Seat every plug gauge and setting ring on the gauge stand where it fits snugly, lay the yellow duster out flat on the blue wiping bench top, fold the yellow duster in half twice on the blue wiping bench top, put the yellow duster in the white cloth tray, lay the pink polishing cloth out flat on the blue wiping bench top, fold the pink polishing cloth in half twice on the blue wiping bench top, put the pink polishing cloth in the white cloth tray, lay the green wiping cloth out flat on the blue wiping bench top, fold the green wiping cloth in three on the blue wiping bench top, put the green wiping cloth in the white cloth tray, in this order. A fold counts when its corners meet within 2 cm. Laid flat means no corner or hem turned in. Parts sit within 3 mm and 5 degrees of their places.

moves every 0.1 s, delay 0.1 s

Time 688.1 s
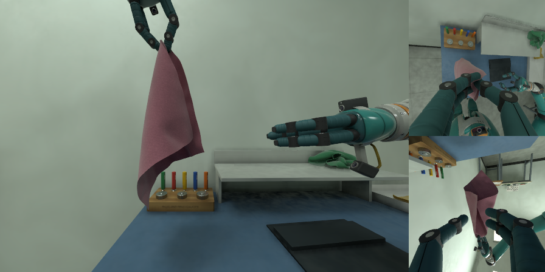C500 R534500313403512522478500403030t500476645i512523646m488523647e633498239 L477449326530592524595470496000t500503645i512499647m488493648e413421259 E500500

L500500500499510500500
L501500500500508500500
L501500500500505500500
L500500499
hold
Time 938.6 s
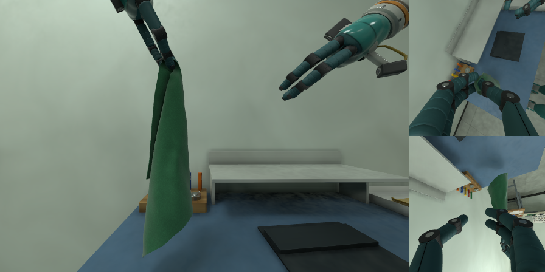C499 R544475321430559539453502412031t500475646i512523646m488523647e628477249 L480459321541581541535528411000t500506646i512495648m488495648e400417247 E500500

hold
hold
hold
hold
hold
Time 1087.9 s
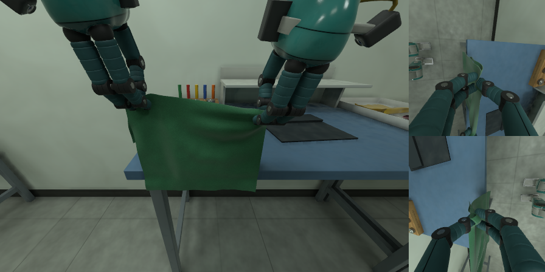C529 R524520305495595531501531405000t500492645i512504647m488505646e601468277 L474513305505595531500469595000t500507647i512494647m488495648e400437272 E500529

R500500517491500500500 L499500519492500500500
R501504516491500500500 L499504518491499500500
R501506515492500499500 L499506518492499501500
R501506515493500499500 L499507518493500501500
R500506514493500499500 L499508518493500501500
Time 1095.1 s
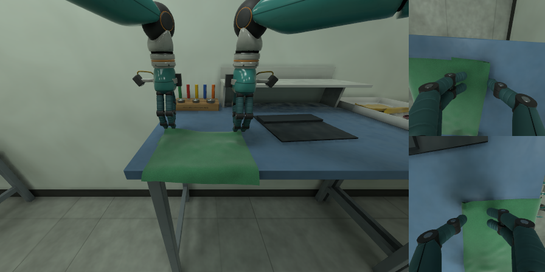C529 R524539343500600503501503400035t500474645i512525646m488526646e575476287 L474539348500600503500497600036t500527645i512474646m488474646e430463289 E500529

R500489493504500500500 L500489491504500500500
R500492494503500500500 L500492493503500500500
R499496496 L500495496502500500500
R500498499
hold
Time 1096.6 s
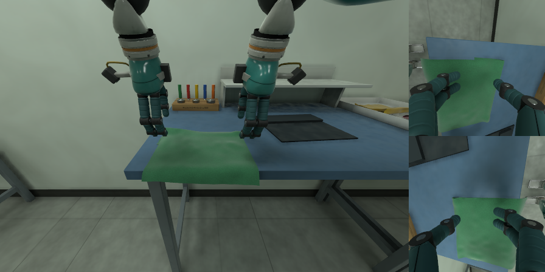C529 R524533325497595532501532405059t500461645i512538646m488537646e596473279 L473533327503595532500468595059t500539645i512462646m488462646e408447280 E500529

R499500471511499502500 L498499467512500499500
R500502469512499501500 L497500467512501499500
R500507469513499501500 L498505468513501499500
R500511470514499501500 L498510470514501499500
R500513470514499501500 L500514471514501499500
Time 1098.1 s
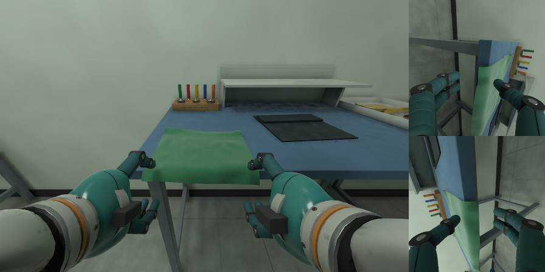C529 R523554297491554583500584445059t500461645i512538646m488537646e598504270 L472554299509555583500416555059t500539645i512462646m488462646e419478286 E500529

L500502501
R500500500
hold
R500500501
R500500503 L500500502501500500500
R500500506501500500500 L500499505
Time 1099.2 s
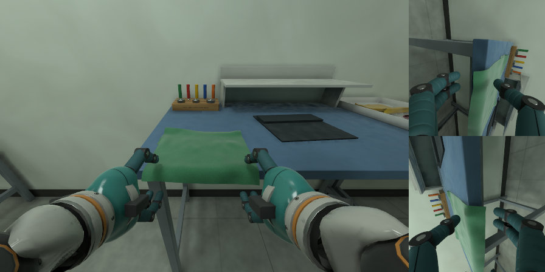C529 R524554304491549587500587451059t500461645i512538646m488537646e598503270 L472555305509549587500413549059t500539645i512462646m488462646e419479286 E500529

R500495507502500500500 L500495507502500500500
R501493506 L500493505
R501493504 L500492503501500500500
R500492502 L500491502
R500491500 L500492501
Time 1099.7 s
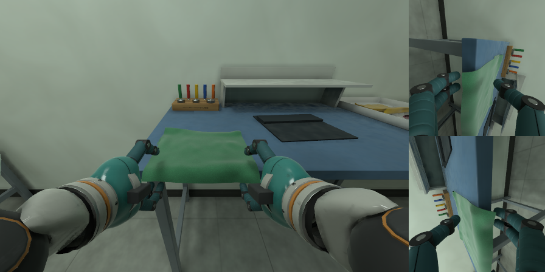C529 R524551307491547588500588453059t500461645i512538646m488537646e599501271 L472551307509547588500412547059t500539645i512462646m488462646e419476286 E500529

R500492500 L500493501
R500494501 L500494501
hold
R500499500 L501499500
hold
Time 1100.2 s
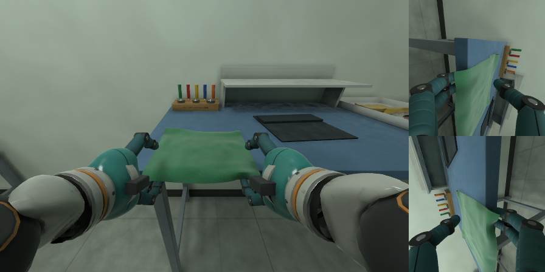C529 R524548307491547588500588453059t500461645i512538646m488537646e599500271 L472549308509547588500412547059t500539645i512462646m488462646e418473286 E500529

hold
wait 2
R500503501
R500506501
R500509500
R500510499
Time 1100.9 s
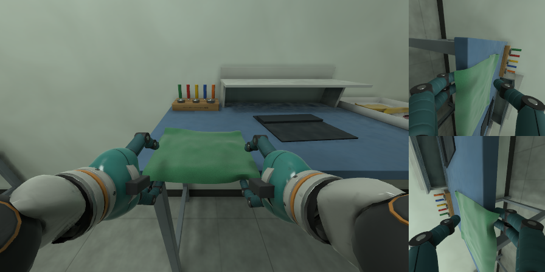C529 R524551307491547588500588453059t500461645i512538646m488537646e599501271 L472549308509547588500412547059t500539645i512462646m488462646e418474286 E500529

R500510501
R500508502
R500502503
R500496503
R500492502
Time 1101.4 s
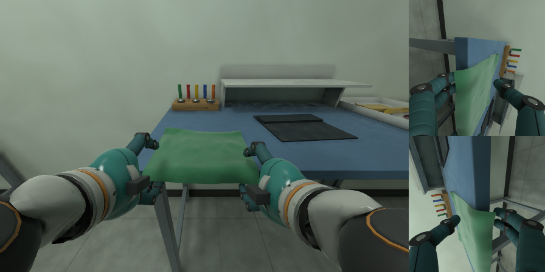C529 R524553308491547588500588453059t500461645i512538646m488537646e598502270 L472549307509547588500412547059t500539645i512462646m488462646e418474286 E500529

R500491499
R500491499
R500492499
R500495500
hold
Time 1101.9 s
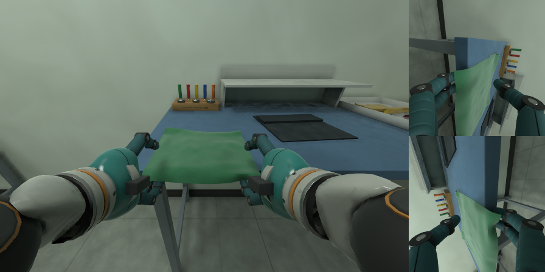C529 R524549308491547588500588453059t500461645i512538646m488537646e599500271 L472549307509547588500412547059t500539645i512462646m488462646e418474286 E500529

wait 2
R500500499 L500499500
R500499497 L500498500
R499499494 L500498499
R499498492 L499498499
R499497492e498500502 L499498499
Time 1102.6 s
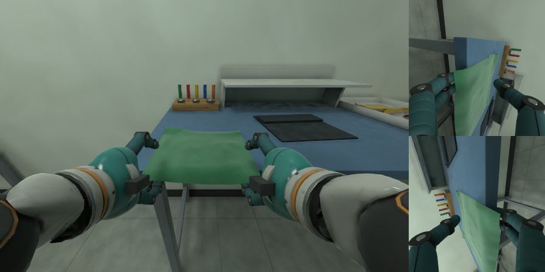C529 R524548306491547588500588453059t500461645i512538646m488537646e599500271 L472548307509547588500412547059t500539645i512462646m488462646e418473286 E500529

R499496493 L500497499
R499496496 L500497499
R500496500 L500496499
R501497504 L500497499
R501498506 L500497500
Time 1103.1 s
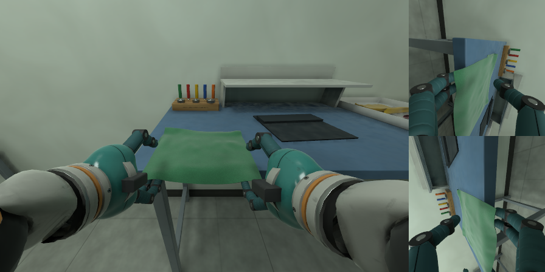C529 R523546304491547588500588453059t500461645i512538646m488537646e598499272 L472546307509547588500412547059t500539645i512462646m488462646e418472286 E500529

R500499506
R500499505 L500499501
R500500503
hold
hold
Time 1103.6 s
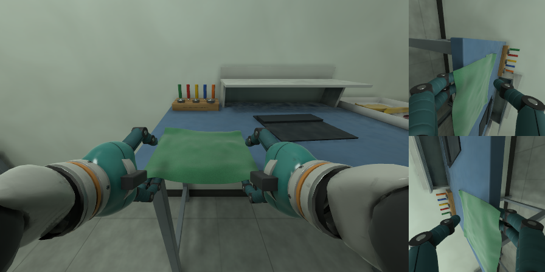C529 R523546306491547588500588453059t500461645i512538646m488537646e599498272 L472546307509547588500412547059t500539645i512462646m488462646e418471286 E500529

hold
R500502499t500508500i500492500m500492500 L500503498t500492500i500508500m500508500
R501505497t500512500i500488500m500488500 L500506496t500488500i500512500m500512500
R501507496t500512500i500488500m500488500 L500508495t500488500i500512500m500512500
R500506496t500501500i500499500m500499500 L501507496t500499500i500501500m500501500
Rt500506499i500495499m500495499 Lt500494498i500505499m500504499
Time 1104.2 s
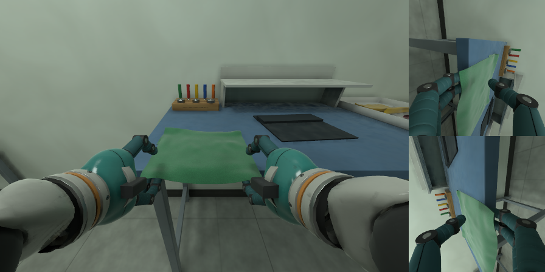C529 R524548305491547588500588453037t500472645i512527647m488527646e599500271 L472548305509547588500412547038t500528645i512473646m488473646e418474286 E500529

R500501499t500501500i500499500m500499500 L500501499t500499500i500501500m500501500
Rt500507499i500494499m500494499 Lt500493499i500505499m500505499
Rt500502501i500498501m500498501 Lt500490498i500508499m500508499
Rt500503500i500497500m500498500 Lt500501500i500500501m500500501
Rt500509498i500493499m500493499 Lt500497500i500504500m500503500
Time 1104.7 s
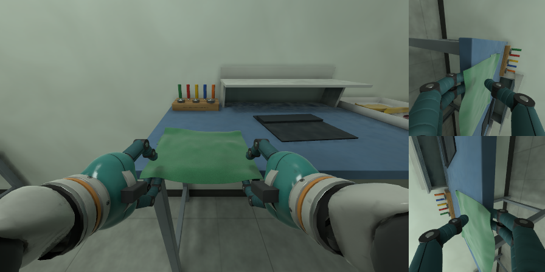C529 R524549305491547588500588453030t500477645i512524646m488524646e599500271 L472549305509547588500412547025t500520644i512478646m488478645e419475286 E500529

Rt500499500i500499500m500499500 Lt500504502i500499501m500499501
Rt500501501i500499501m500499501 Lt500501501i500502500m500501500
R500501500t500502501i500497501m500497501 Lt500497501i500504500m500504500
R500501499 L500501499m500504500
R500502498t500505500i500494500m500495500 L500502498t500496500i500504500m500504500
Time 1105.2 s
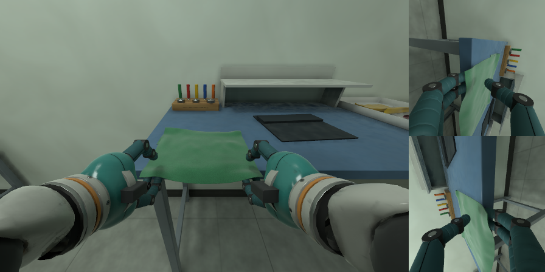C529 R524549305491547588500588453022t500481645i512520647m488520647e599501271 L472549305509547588500412547024t500521645i512480646m488479646e419475286 E500529

R500503498t500504500i500494500m500494500 L499503498t500495500i500504500m500504500
R500503498t500504500i500494500m500495500 L499502498t500495500i500504500m500504500
R500502497t500505500i500494500m500494500 L500502498i500504500m500504500
R500502497i500494500m500494500 L501502498t500495500i500504500m500504500
R500502497t500504500i500494499m500494499 L500502499t500495500i500504500m500504500
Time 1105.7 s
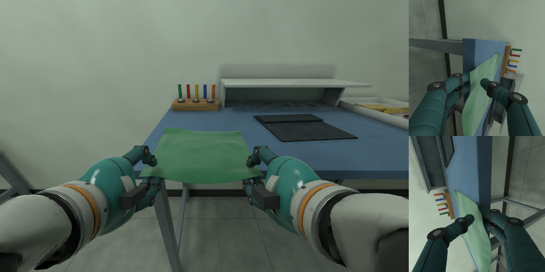C529 R524550303491547588500588453007t500488645i512511647m488512647e598502271 L472550304509547588500412547012t500514645i512486646m488485646e419476286 E500529

R500502499t500505500i500494499m500494499 L500501499t500495500i500504500m500504500
Ri500494500m500495500 Lt500495500i500504500m500504500
Rt500505500m500496500 Lt500495500i500504500m500504500
Rt500505500i500495500m500495500 Lt500495500i500504500m500504500
Rt500506499i500495499m500494499 Lt500495500i500505500m500504500
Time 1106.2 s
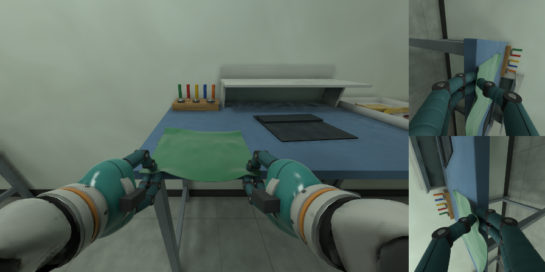C529 R524551303491547588500588453000t500492646i512505648m488506647e598502270 L472550303509547588500412547000t500507646i512491647m488490646e419477286 E500529

Rt500504498i500495498m500497499 Lt500494500i500505500m500505500
Rt500508496i500492496m500493497 Lt500498499i500507499m500506499
Rt500511495i500490496m500491496 Li500508499m500507499
Ri500490496 Li500508498m500508499
Rt500511495 Lm500508499
Lt500493497m500504498
Lt500489495i500508496m500506496
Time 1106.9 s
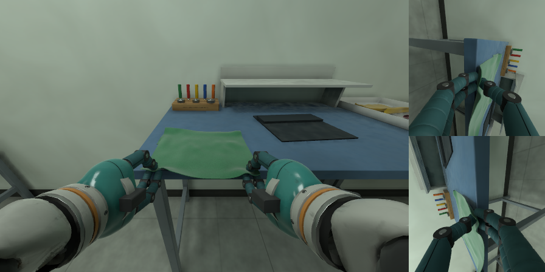C529 R524550303491547588500588453000t500493646i512503647m488505647e598502270 L472550303509547588500412547000t500510647i512494648m488494648e419477286 E500529

Lt500485494i500510495m500508495
Lt500486494
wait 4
Rt500512495i500490496m500491496 Lt500487494i500511495m500509496
Rt500517492i500487494m500487494 Lt500482491i500514493m500512494
Rt500517491i500487493 Li500515493m500513494
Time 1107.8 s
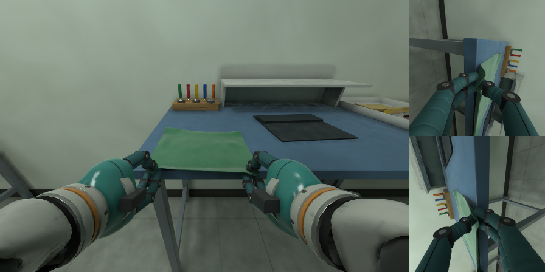C529 R524550303491547588500588453000t500493646i512503647m488505647e598502270 L472550303509547588500412547000t500507646i512495648m488495647e419477286 E500529

Ri500487493 Lt500482491
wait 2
R500495501 L499496502499500500500
R500489502499500500500 L499491504498500500500
R500483504498500500500 L499484506498500500500
R500479507497500500500m500487494 L499479507497500500500
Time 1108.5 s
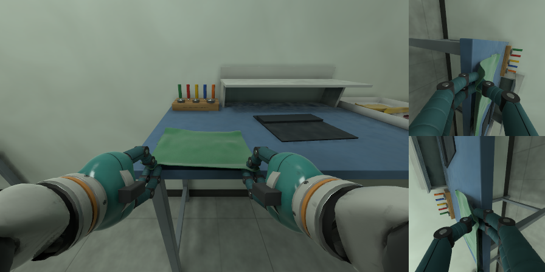C529 R524547303491548587500588452000t500494646i512502647m488504647e599501271 L472548305509548587500412548000t500507646i512495648m488495647e418474286 E500529

R500477510496500500500 L500476509496499500500e493468498
R499477511496500499500 L500476510496499501500
R499477511496501499500 L501476510496500501500
R500477510496501500500 L501478510496500500500
R500476510497500500500 L501477511497499500500
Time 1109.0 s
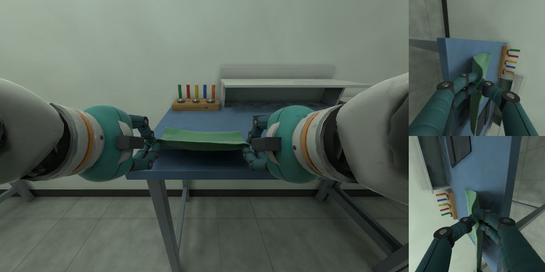C529 R523536309492554584500584446000t500494646i512502647m488504647e600491274 L472535309508554584500416554000t500507646i512495648m488495647e414459285 E500529

R500476511497500500500 L501477511497499500500
R500476511496501500500 L500478511496500500500
R500476510496501500500e501475504 L499479511496500500500
R500476511497500499500 L500478511497499501500
R500478512497500499500 L501478512497499501500
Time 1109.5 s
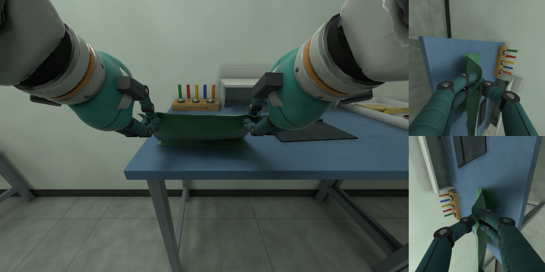C529 R523523314493560580500580440000t500494646i512502647m488504647e601479276 L472524315507559580500420560000t500507646i512495648m488496647e409446280 E500529

R501479511497501500500 L500478512496500500500
R501478510497500500500 L499477511496500500500
R500477510496500500500 L499476510497500500500
R500477510496500500500 L500477510497500500500e497479489
R500478511497500500500 L500477511497499500500
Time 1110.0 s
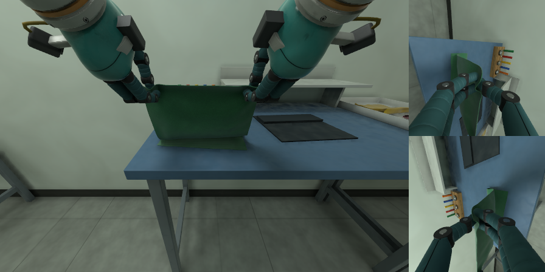C529 R524510320493565576500576435000t500494646i512502647m488504647e602467276 L472510322506565576500424565000t500507646i512495648m488496646e406432273 E500529

R501478511497501499500 L500477511497499501500
R501475510497501499500 L501475509497500500500
R500476509497500500500 L500476506496500500500
R499476507497500500500 L499477504
R500476505 L500477503498500500500
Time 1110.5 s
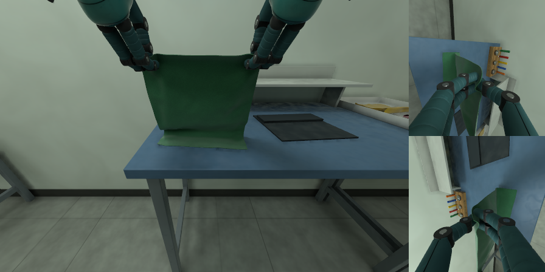C529 R524498325494569572500572431000t500494646i512502647m488504647e602459276 L472498326505569572500428569000t500507646i512495648m488496646e404425269 E500529

R499475503498500500500 L500476501498500500500
R500475502498500500500 L500475499498500500500
R500474501498500500500 L500474499498500500500
R501475500 L500474500498500500500e500486488
R501475500498500500500e498485496 L500475502498499500500
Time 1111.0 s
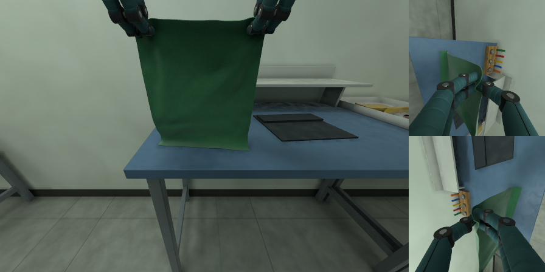C529 R523483326494572569500570428000t500494646i512502647m488504647e600450276 L472483326506572569500430572000t500506646i512495648m488496646e403417261 E500529

R501476499 L500476502
R500473498499500500500 L500473501499500500500
R500479498 L498479500497500501500
R499480499499500500500 L498480500
R499486500 L499486500
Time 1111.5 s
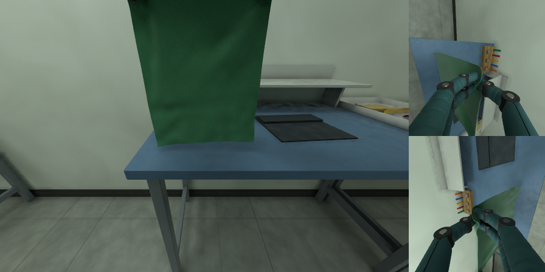C529 R523472326494573568500568427000t500494646i512502647m488504647e599445274 L472472326505574567500433574000t500507646i512495648m488496646e403413257 E500529

R500494500499500500500 L500493499
R500498500
hold
hold
hold
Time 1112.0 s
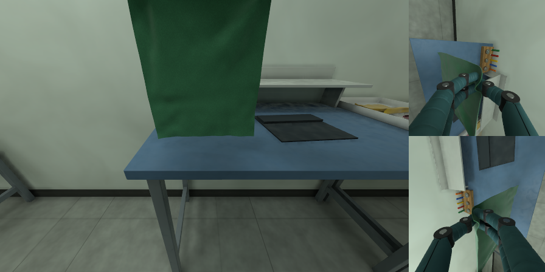C529 R523469325494574567500567426000t500494646i512502647m488504647e598443274 L472470326505574567500433574000t500507646i512495648m488496646e403412256 E500529

hold
hold
hold
hold
hold
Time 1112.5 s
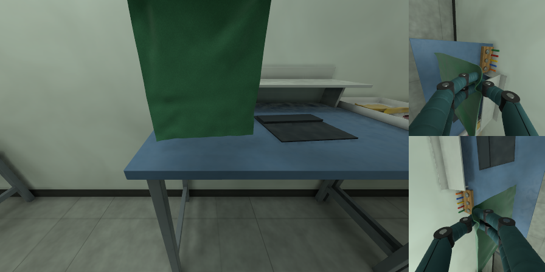C529 R523469325494574567500567426000t500494646i512502647m488504647e598443274 L472470326505574567500433574000t500507646i512495648m488496646e402412256 E500529

hold
hold
hold
hold
hold
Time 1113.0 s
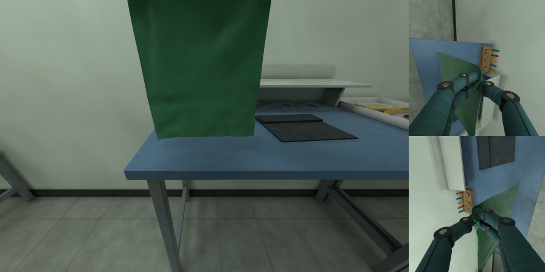C529 R523469325494574567500567426000t500494646i512502647m488504647e598443274 L472470326505574567500433574000t500507646i512495648m488496646e403412256 E500529

hold
hold
hold
hold
hold
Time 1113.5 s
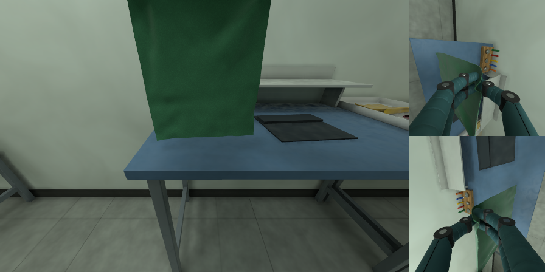C529 R523469325494574567500567426000t500494646i512502647m488504647e598443274 L472470326505574567500433574000t500507646i512495648m488496646e403412256 E500529

hold
hold
hold
R500501503 L500500504499500500500
R500502507499501499500 L500500507
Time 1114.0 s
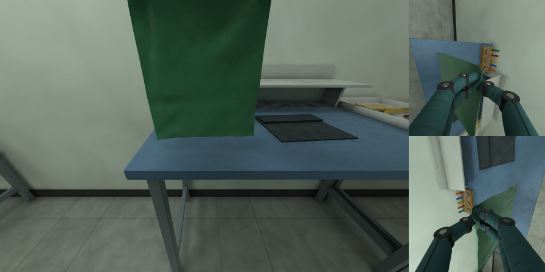C529 R523469325494574567500567426000t500494646i512502647m488504647e598443274 L472470326505574567500433574000t500507646i512495648m488496646e403412256 E500529

R500503511 L500501510499500500500
R500502512499500500500 L500501512499500500500
R500503512498500500500 L500501513498500500500
R501503512 L501501513
R501504513499500500500 L500501513499500500500
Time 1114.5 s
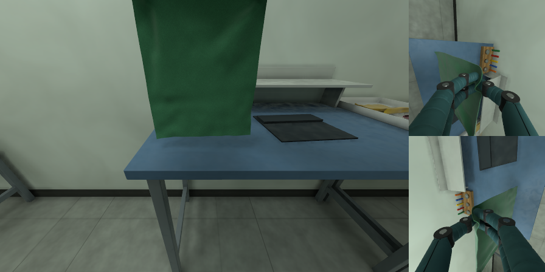C529 R523471332495576565500565424000t500494646i512502647m488504647e596444276 L472470333504576565500435576000t500507646i512495648m488496646e405414259 E500529

R501504513499500500500 L500500512499499500500
R500503513499500500500 L500500512499499500500
R500502514499500499500 L500501512499500501500
R500503514499500499500 L499502512498500500500
R501503512499501500500 L499502511
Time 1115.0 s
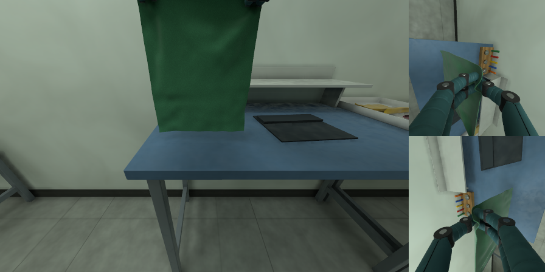C529 R523473339496578563501563422000t500494646i512502647m488504647e594446277 L472471339504577563500437578000t500507646i512495648m488496646e407415262 E500529

R501506510498501500500 L500504510499500500500
R501508507498500500500 L501506508499500501500
R501509502 L501508502498500501500
R500509496499500500500 L500509496
R500508492 L500509492499500500500
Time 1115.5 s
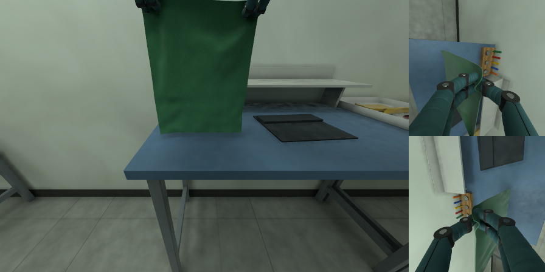C529 R524476342496579561500561421000t500494646i512502647m488504647e593448278 L473474342503580561500439580000t500507646i512495648m488496646e409417265 E500529

R500508491499500500500 L500509490
R501508490499500500500 L500508489499499500500
R501508489498500500500 L501508488
R500507489 L501507488498500500500e498497496
R500506489499500500500 L500506488
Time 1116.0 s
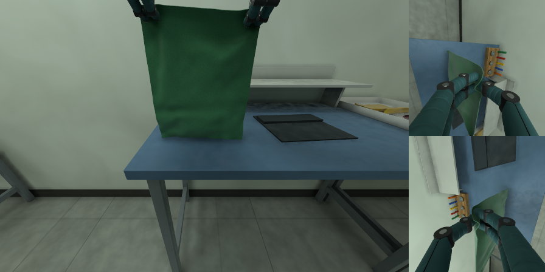C529 R524481337496581559500559419000t500494646i512502647m488504647e595449278 L473479336503580560500440580000t500507646i512495648m488496646e408418265 E500529

R500506488499500500500 L500505488
R500510489498500500500 L500509489498500500500
R500509489 L500507490
R500508489499500500500 L500508490
R500508489 L499508489499500500500
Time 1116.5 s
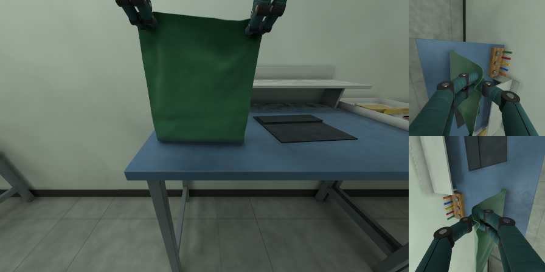C529 R524486330496582558500558418000t500494646i512502647m488504647e597451277 L473483330503582558500442582000t500507646i512495648m488496646e406418263 E500529

R499509489499500500500 L499509489
R499509490 L499510490499500500500
R500509491499500500500 L499510491
R500509491 L499510492499500500500
R501509491499500500500 L500509492
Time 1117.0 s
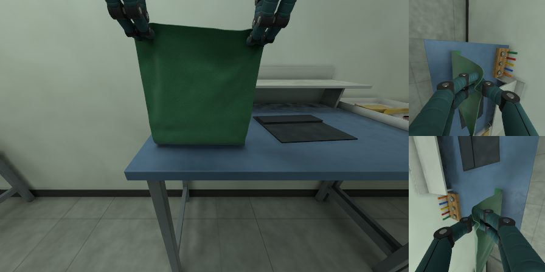C529 R524491324496582557500557418000t500494646i512502647m488504647e598453276 L472488324503583556500444583000t500507646i512495648m488496646e405419263 E500529

R501509491 L500509491499500500500
R501509492499500500500 L500509491e501499500
R500510491e502501501 L500510491
R500510490 L501510491499500500500
R500507490499500500500 L501508491
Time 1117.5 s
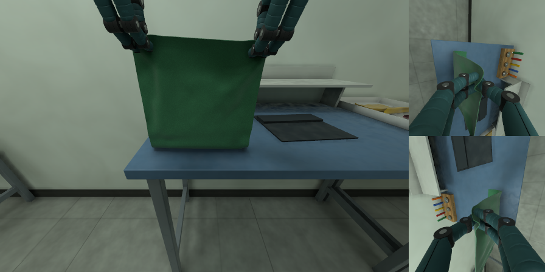C529 R524495320496583555500556417000t500494646i512502647m488504647e599454277 L472493320503583555500445583000t500507646i512495648m488496646e405418264 E500529

R500509490 L501509490
R500508492 L500509491499500500500
R500506495 L499506493
R500504497 L499503496
hold
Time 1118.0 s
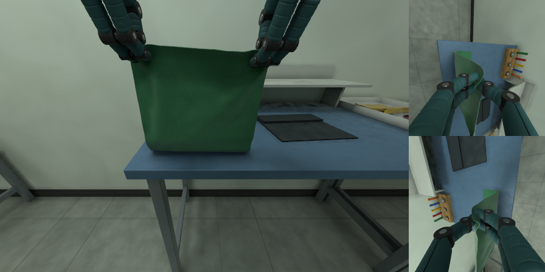C529 R524499316496584555500555416000t500494646i512502647m488504647e600455276 L472496316503584555500445584000t500507646i512495648m488496646e404419264 E500529

hold
hold
hold
hold
hold
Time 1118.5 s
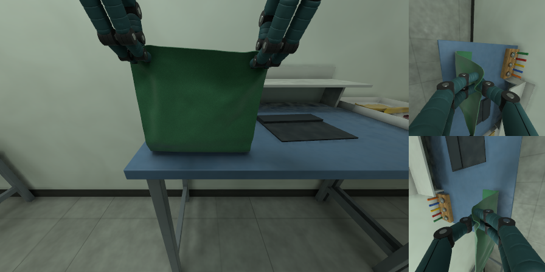C529 R524499316496584555500555416000t500494646i512502647m488504647e600455276 L473496315503584554500445584000t500507646i512495648m488496646e404419264 E500529

hold
hold
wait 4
R499503499500501500500 L499503501
R497506498 L497506501500501500500
R497508497500502499500 L497508501500502500500
